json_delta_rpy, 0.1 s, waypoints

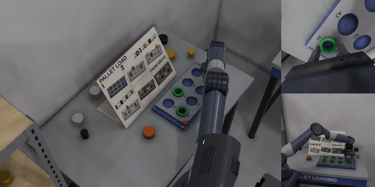R 371 -535 52, 1 0 -100, 50 86 1, 55. Base. Camera -172 582 1616, 40 -43 -81, -77 -64 -4

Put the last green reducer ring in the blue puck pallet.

{"arm": {"position": {"x": 0.4, "y": 0.4, "z": 4.0}, "rotation": {"roll": -0.2, "pitch": -0.3, "yaw": 0.1}, "grip": 0.36}, "base": {"forward": 0.2, "left": -0.1, "turn_left": 0.0}}
